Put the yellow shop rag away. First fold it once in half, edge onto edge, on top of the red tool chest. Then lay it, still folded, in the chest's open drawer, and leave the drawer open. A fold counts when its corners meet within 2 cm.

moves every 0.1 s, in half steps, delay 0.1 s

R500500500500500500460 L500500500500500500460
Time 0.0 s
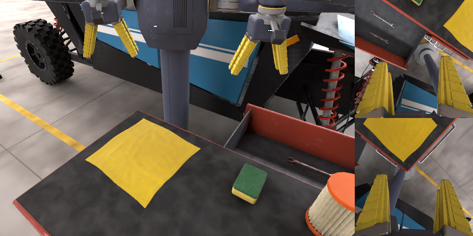C538 R450566412500600500400500498110e367515431 L558573396500600500400500497110e639529422

R501508488500504500460 L487508500500504500460
R504522470500510500460 L466518498500510500460
R506540445500518500500 L438532493500518500500
R506556422500524500460 L413546492500524500500
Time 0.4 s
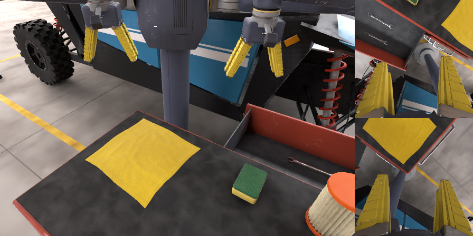C538 R451569408500600500400500502103e367516430 L554576396500600500400500502108e637529420

R509566410500528500460 L399554491500528500460
R510570405498530501472 L395556491500530500464
R511568405498530501500 L396556493499530503500
R511568405497530499500 L396556493499530503500
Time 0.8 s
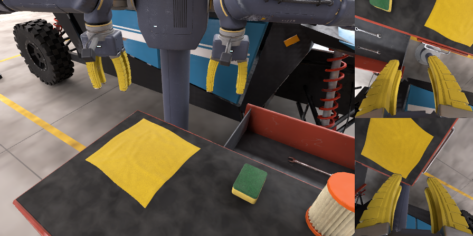C538 R453582390500600501403499522058e373524424 L533587394501600500402501522060e621533405

R510570405497530499500e539554469 L395556491499530503500
R509568404496530500500e541556470 L395556491501530502500
R510568405496530500500 L395556491499528503500
R511568405496530500500 L395556491498528501500e397538463
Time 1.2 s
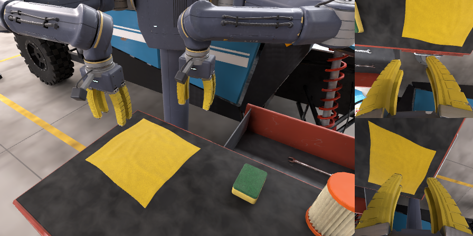C538 R455596370500600501409500542058e381534417 L511598392501600501409500542058e600539393

R509574410498528501500 L399562491498528501500
R508582417498526501500 L406572492499528503500
R507586439497518499500 L431578494499520503500
R505584467496510500500 L461580496499512503500
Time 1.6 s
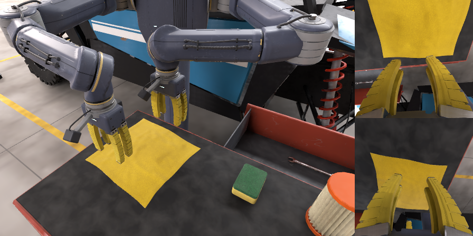C538 R457612353500600502419499559058e393544411 L491612391500600500419500559058e579547386

R503570488 L486568498
R503552497 L497552499e500540504
R499528498 L502530499e502526505
R500512500 L502514499e503514503
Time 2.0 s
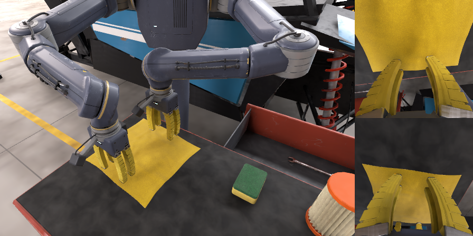C538 R457625350500600500421500561058e397553410 L488625391500600500421500562058e574555386

hold
R500500500
hold
hold
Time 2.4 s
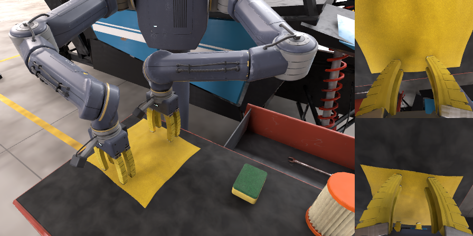C538 R457626350500600500421500561058e397554411 L488625390500600500421500561058e574557386

R500502500500502500500 L500502500
R502512499 L502510499
R501520497 L502514499501500497500
R501522497
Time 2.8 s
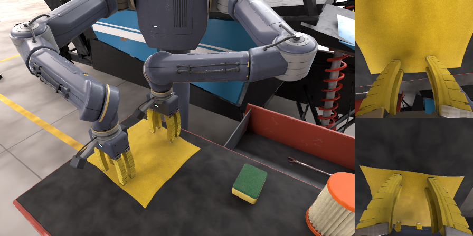C538 R457627350500600500421500562058e397555411 L488627390500600500421500561058e574558386

R500518500 L500504500
R501512502 L500502500
R501512502502500499497
R501510502 L499504498
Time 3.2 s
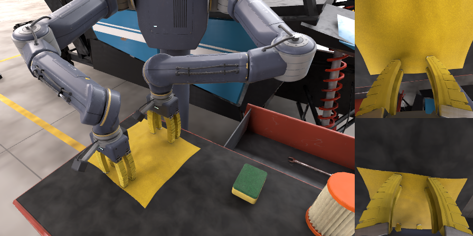C538 R457629350500600500421500562058e398556411 L488628390501600500421500561058e574558386

hold
hold
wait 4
R499508503 L500504500
hold
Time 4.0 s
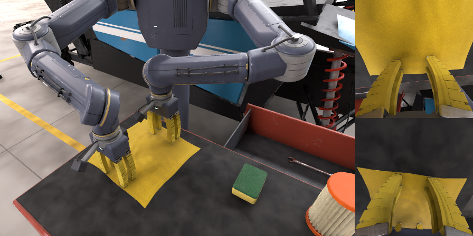C538 R457629350500600500421500562057e398556411 L488628390501600500421500561058e574558386

L500504500
L500502500
hold
L500502500
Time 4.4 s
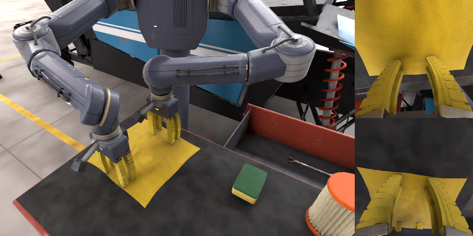C538 R457629350500600500421500562057e398556411 L488629390501600500421500561058e574559387

hold
hold
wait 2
L500504500
R500510500 L500506500
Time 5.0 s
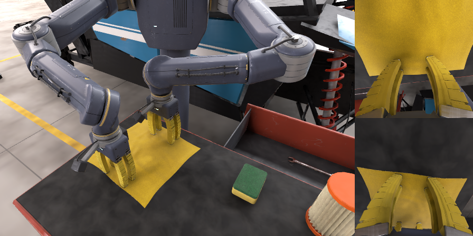C538 R457629350500600500421500562057e398556411 L488629390501600500421500561058e574559387

hold
hold
hold
hold
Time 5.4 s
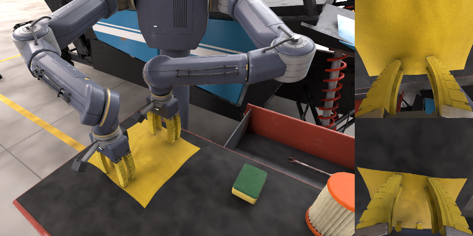C538 R457629350500600500421500562057e398556411 L488629390500600500421500561058e574559387

R501508502500500500490 L500506500500500500490
R501508502500500500490 L500506500500500500490
R501510502500500500490 L500506500500500500490
hold
L500506500500500500490
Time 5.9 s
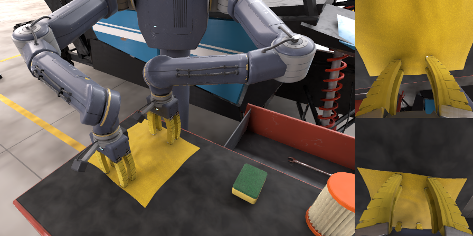C538 R457629350500600500421500562056e398556411 L488629390500600500421500561052e574559387

R498510501502500499490 L500506500500500500490
R498508501502500499490 L500506500500500500490
R500508500500500500490 L502506499500500500490
R501508502500498500490 L502506499500500500490
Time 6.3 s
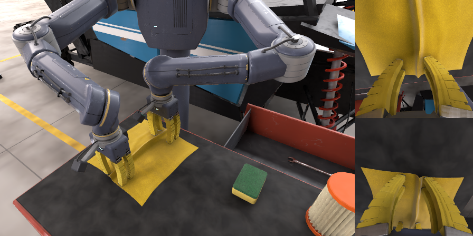C538 R457629350500600500421500562041e398556411 L488629390500600500421500561044e574559387

R501508502500498500490 L500506500500500500490
R498508501500500500490 L500504500500500500490
R500506500500500500490 L500504500500500500490
R500506500500500500490 L500504500500500500490
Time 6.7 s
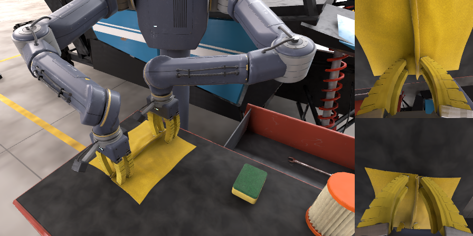C538 R457629350500600500421500562025e398557411 L488629390500600500421500561029e574559387

R501506502502500499490 L500504500500500500490
R499504503502500499491 L500502500500500500490
R500504500 L500502500500500500491
R500504500500500500496
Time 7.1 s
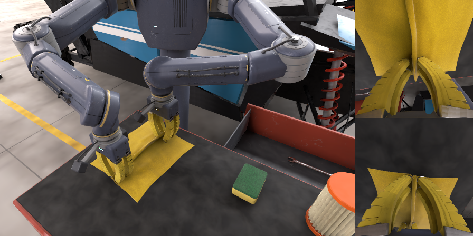C538 R457629350500600500421500562011e398557411 L488629390500600500421500561014e574559387

L500500500500500500496
hold
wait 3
L500502500
R500506500
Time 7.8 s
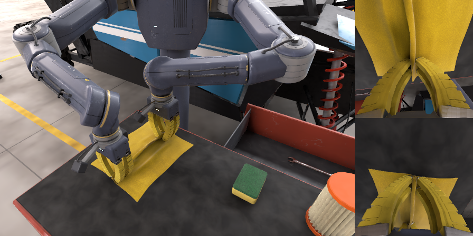C538 R457630350500600500421500562008e398557411 L488629390500600500421500561009e574559387

L500504500
R500508500
L500506500
R501510502
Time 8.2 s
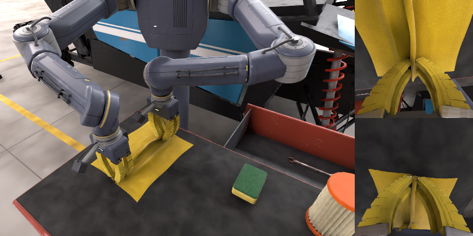C538 R457630350500600500421500562008e398557411 L488630390500600500421500561009e574559387

L500506500
hold
hold
R500510500500500500495 L500506500500500500495
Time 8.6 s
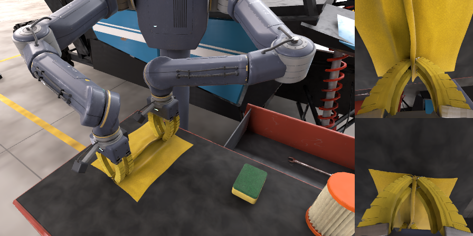C538 R457630350500600500421500562008e398557411 L488630390500600500421500561009e574559387

R500510500500500500495 L500506500500500500495
R499510503501500502495 L500506500502500499495
hold
R500508500
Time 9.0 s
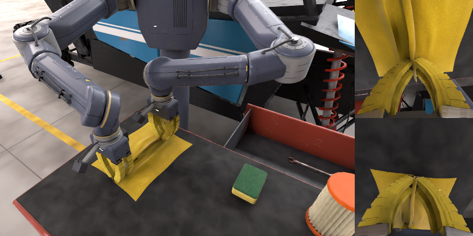C538 R457630350500600500421500562003e398557411 L488630390500600500421500561003e574560387

hold
hold
R501508502500498500507
hold
hold
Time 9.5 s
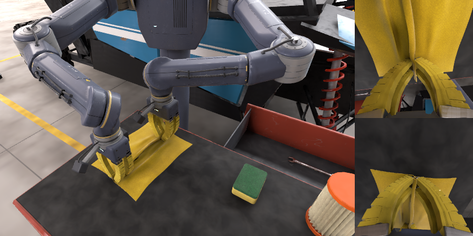C538 R457630350500600500421500562003e398557411 L488630390500600500421500561003e574560387

R500506500502500499490
R501504502 L502502499
R502494504 L501492497
R503480503 L500478496497498499500
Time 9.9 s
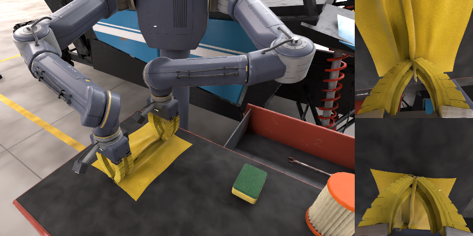C538 R457630350500600500421500561003e398557411 L488630390500600500421500561003e574559387

R508456498499500498500 L501456493
R514438496 L506438489
R517430490498500495500 L515430484498500496500
R523432483494500492500 L522432481494500492500e506444495
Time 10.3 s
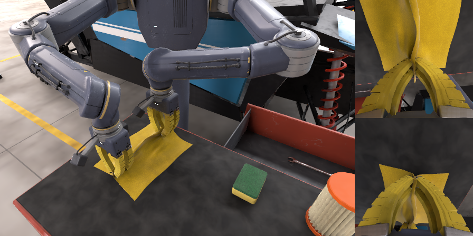C538 R459622350501600500421501562002e398552410 L489622389500600499421501561002e574553386

R529436478492500488500 L528436479492500488500
R533440476490500487500 L530440475492500486500
R531446477490500487500 L530446475492500486500
R526454479491500489500e502496499 L526456479492500486500
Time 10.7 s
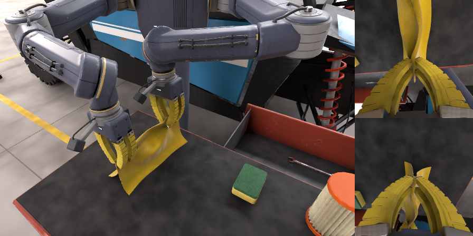C538 R464609345508600495421509561002e398546409 L494608384507600494421509560002e576541385

R519468485494500492500 L520468486493500490500
R513480490495500494500 L513478490495500494500
L506488495
R501496497 L502496499499500498500
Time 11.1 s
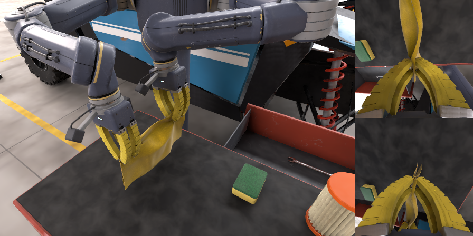C538 R469601342514598490422518560002e399545409 L499601381514598489422518560002e576532385

L500500500
hold
hold
hold
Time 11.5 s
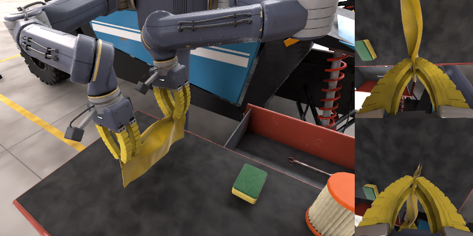C538 R469601342515598489422518560002e399545409 L499600381515598489422519560002e576531385

hold
hold
R491510509496500495500 L490510507496500495500
R481522515491500489500 L480522514491500489500
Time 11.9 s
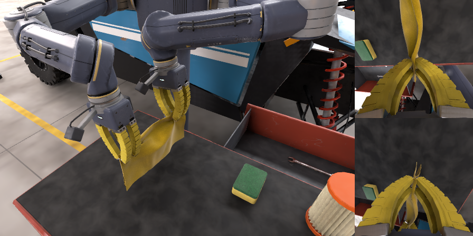C538 R469601342515598489422518560002e399545409 L499600381515598489422519560002e576531385

R469534523487500482500 L467534524487502482500
R464540527486500480500 L463538526485502481500
R461544531485498482500 L461544529485500482500e403496496
R461546531489498485500 L461544531489500485500e408500500
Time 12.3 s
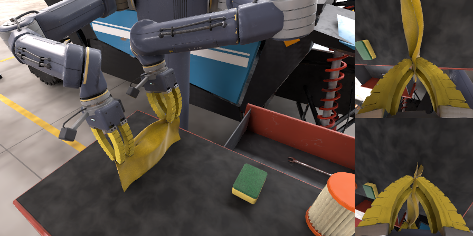C538 R464607346524595481425531559002e386554416 L493607385525595480425532558002e562531384

R463546530492500488500 L463544530492500488500
R462544528493500490500 L463544530494500492500
R459542530495500494500 L461544531496500495500
R457542531498500495500 L460542534497500497500
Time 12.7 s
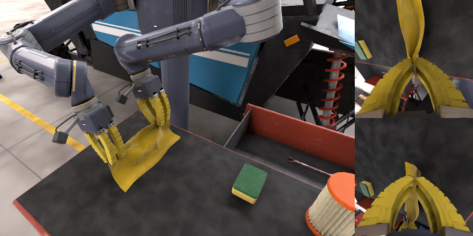C538 R456616352533591475428541556002e373565426 L485616391533591474428542555002e544533384

R461536526 L464536532499500498500
R466528522 L469528528
R474520516 L477520522
R482514513 L482514515
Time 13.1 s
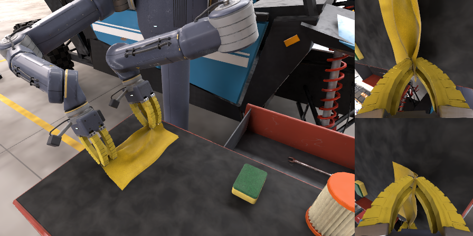C538 R448623358535590474429544555002e366570434 L478623397535590473429544555002e533539385

R490508507 L490506507
hold
hold
R500500500
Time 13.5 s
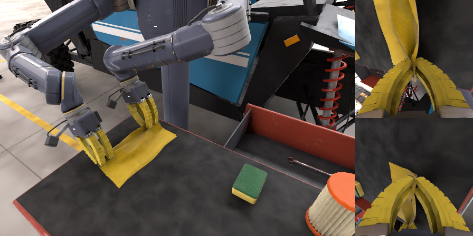C538 R445625359535590474429544555002e364571436 L476625399535590473429544555002e530540386

hold
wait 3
R500500500498500501540 L500502500500500500540
R500500500498500501540 L500502500500500500540
R500500500500500500540 L500500500500500500540
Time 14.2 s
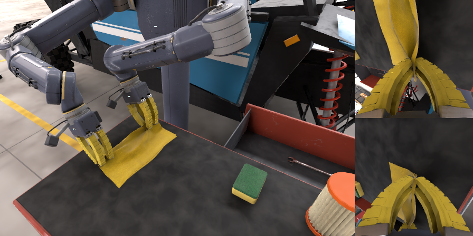C538 R445625359534590473429544555002e364571436 L476625399535590473429544555003e530540386

R500500500500500500540 L500500500500500500537
R500500500500500500539
L500500500
hold
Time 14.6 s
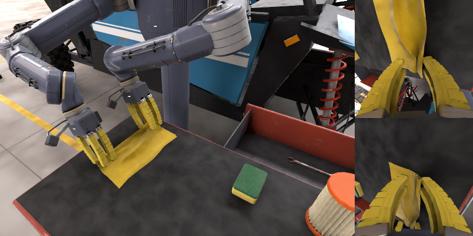C538 R445625360534590473429544555037e364571436 L476625399535590473429544555046e530540386

hold
R498498501 L497494503
R497490503 L491474509e494488501
R494480505 L485456511502494504500
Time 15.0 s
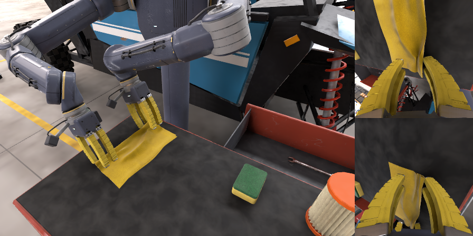C538 R445625360534590473429544555046e364571436 L475624400535590473429544555046e530540386

R488468508 L490450507505474515500
R484462509503500501500 L497456499508458527500
R481460506504500505500 L506470493510450533500
R478462501506500508500 L509482491510448533500e590556490
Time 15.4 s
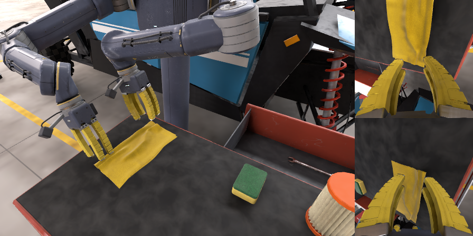C538 R442619361534590474429543555046e361567437 L474615401527595483414532541046e535539385

R476462496507500510500 L513490490510446531500e586564496
R475462494510500513500 L512494488508444527500e580564501
R474464492513500514500 L512496488506444523500
R473464490514500516500 L512500488505442520500
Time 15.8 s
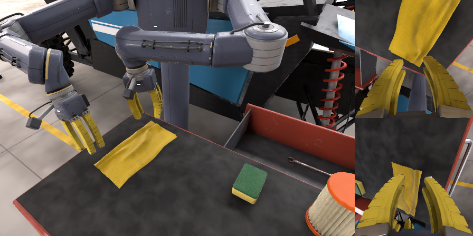C538 R437611361527594479426534557046e361559435 L476612399510599496401510505046e553550384

R473464488512500517500 L514502487500440515500
R473464488512500517500e520456476 L514504487501440511500
R473466488512500517500 L514506487501440506500e527544512
R474466487512500517500 L514510487500438504500
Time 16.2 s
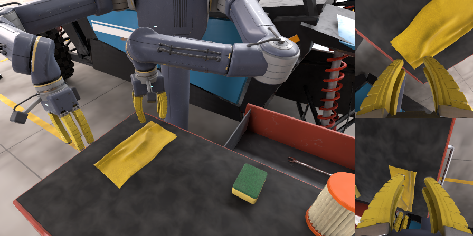C538 R432603358516598487423521560046e364549430 L479613396501600500407501463046e563559385

R473464488512500517500 L513516490500438500500
R475466489512500517500 L513524490500442500500e512522508
R475470489511500515500 L508536490500452500500e512520508
R482476490508500512500 L507546492500466500500
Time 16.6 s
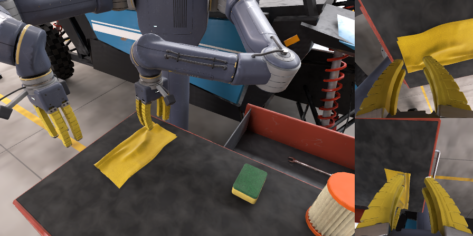C538 R426597356505600495421507561046e368539426 L481617394500600500430500428046e566567387

R486482493506500508500 L505546496
R490488498505500506500 L502536499498496501500
L501518502
R499498498
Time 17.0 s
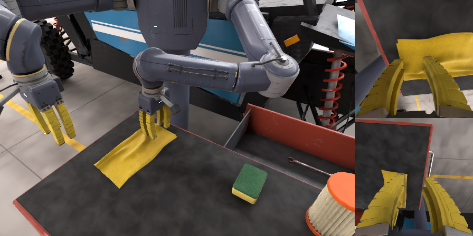C538 R424593355500600500421500561046e371534424 L482625393500600500439500421046e568572389

hold
hold
L498504501
L498510501
L498512501501502497500
